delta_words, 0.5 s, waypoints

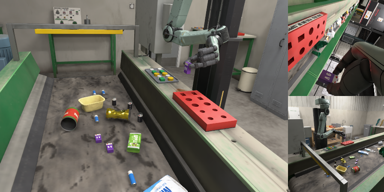R 202 224 832, -90 33 -28, 30 1 -95, 12, tips 20 33 149, 21 74 150, 8 54 76, -13 52 67. Base. Camera 590, 2 41 91, 100 -5 0

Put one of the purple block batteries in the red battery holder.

R left 3 down 45 near 3 tipaway 0 close 11t501510498i501490497m500499501r500499501 B500500500
